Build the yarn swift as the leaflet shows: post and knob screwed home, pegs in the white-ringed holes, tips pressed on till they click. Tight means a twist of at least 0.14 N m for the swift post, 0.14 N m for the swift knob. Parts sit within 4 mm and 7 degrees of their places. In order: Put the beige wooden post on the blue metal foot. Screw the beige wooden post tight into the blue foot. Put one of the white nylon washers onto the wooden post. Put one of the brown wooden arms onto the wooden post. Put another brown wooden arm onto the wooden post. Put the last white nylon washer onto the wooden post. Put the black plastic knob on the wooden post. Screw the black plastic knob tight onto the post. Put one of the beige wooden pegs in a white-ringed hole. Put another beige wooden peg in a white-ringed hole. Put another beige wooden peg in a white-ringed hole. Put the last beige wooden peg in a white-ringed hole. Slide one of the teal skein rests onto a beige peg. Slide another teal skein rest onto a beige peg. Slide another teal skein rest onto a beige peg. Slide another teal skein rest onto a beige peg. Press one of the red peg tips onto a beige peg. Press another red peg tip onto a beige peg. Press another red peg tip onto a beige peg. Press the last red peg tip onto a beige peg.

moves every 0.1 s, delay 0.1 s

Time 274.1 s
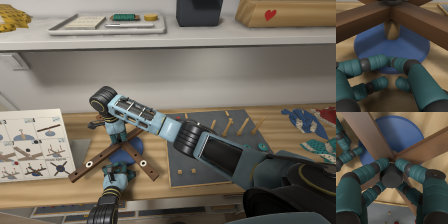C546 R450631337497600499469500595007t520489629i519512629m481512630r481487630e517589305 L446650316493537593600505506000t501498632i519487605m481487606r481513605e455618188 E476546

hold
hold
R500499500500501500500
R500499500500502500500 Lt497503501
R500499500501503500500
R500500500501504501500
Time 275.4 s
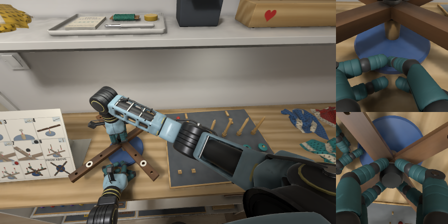C546 R450631337497600500474499597008t520488630i519512629m481512630r481487630e517589305 L446650316493537593600505506000t501499632i519487605m481487606r481513605e455618188 E476546

Rt500502499i500497499m500496499r500504499
Rt500499500i500501500m500501500r500499500
Rt500497500i500503500m500503500r500497500 Lt498506500
Rt500495500i500505500m500505500r500495500
Rt499488501i500513501m500513501r500488501 L502503500
Rt499486501i500516502m500515501r500486501 Lt497504500
Rt498489501i500513502m500511501r500486501 L502503499t497506501
R500499499t499497500i500505500m500504500r500495500 Lt497506502
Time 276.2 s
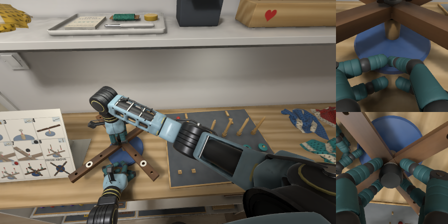C546 R450631337497600500474499597024t520479630i519519630m481520631r481480630e517589305 L446650316493537592600505506000t502500632i519487605m481487606r481513605e455618188 E476546

Rt499501500i500500501r500500501
Ri500498500m500499500r500503500
R501498500 Lt497505501
R501496500
R501491500
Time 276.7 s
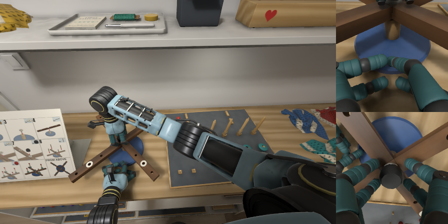C546 R450631336497600500475499597036t518474631i519526631m481526631r481473631e517589305 L447650316493537593600505506000t501499632i519487605m481487606r481513605e456618188 E476546

R501486500
R501481500
R501478500
R501479500
R501482499 Lt497506501
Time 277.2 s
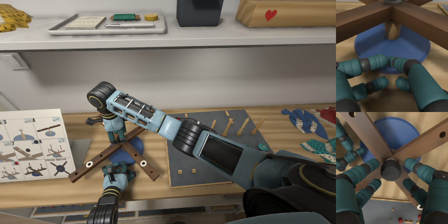C546 R450626336496600500475499597036t518474631i519526631m481526631r481474631e516588306 L447650316493537593600505506000t501499632i519487605m481487606r481513605e456618188 E476546

R501487499 Lt497506501
hold
Lt497507501
Lt497507500
Lt497507500
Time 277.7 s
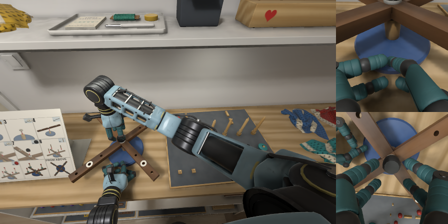C546 R450621336496600500475499597036t518474631i519526631m481526631r481474631e516586306 L447649316493537593600505506000t501498633i519487605m481487606r481513605e456618188 E476546

Lt498508500
L502503500
R500501500 L502504500t498508500
Re501495501 Lt498507500e499496502
Re502492500 Le499491502
